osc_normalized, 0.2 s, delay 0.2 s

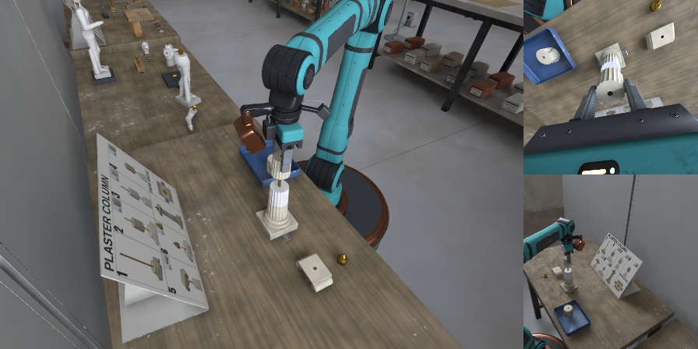R 473 93 247, 0 0 -100, 48 88 -1, 46. Camera 913 439 717, -54 -50 -68, -69 72 2

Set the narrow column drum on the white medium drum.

[-0.001, -0.002, -0.030, 0.000, 0.000, 0.000, 0.23]
